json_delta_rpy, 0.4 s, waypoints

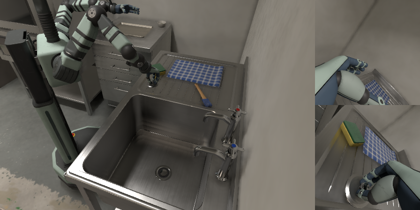R 485 -298 343, 1 0 -100, 95 32 1, 10, tips 12 26 105, 18 49 106, 3 48 105, -10 42 103. L 531 119 596, 26 -96 -6, -96 -26 5, 81, tips 13 10 103, 18 -89 104, 3 -89 105, -11 -90 102. Camera 128 -1158 995, 31 68 -66, 91 -41 0

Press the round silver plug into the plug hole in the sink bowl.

{"right": {"position": {"x": -18.8, "y": -65.0, "z": 18.8}, "rotation": {"roll": -0.1, "pitch": 0.1, "yaw": -9.4}, "grip": 0.00, "thumb": {"thumb_x": 1.6, "thumb_y": 13.3, "thumb_z": -3.6}, "index": {"index_x": -0.7, "index_y": -10.2, "index_z": -3.5}, "middle": {"middle_x": 0.3, "middle_y": -3.0, "middle_z": -1.2}, "ring": {"ring_x": 0.0, "ring_y": 0.4, "ring_z": 0.0}}, "left": {"position": {"x": -0.3, "y": 0.3, "z": 0.1}, "rotation": {"roll": 0.0, "pitch": -0.1, "yaw": 0.0}}}
